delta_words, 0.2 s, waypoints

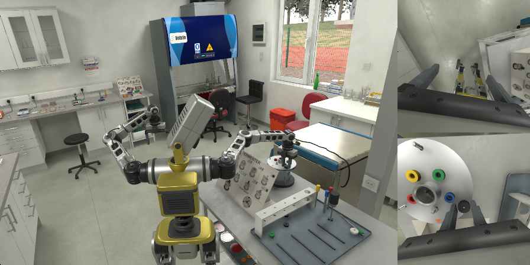R 500 839 1359, 0 100 0, 64 0 -76, 31. L -296 630 1385, 0 100 0, 100 0 -1, 110. Base. Camera 1004, -3 39 92, 100 7 0

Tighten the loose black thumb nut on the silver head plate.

R away 1 tipaway 0 open 8 L right 0 B500500500
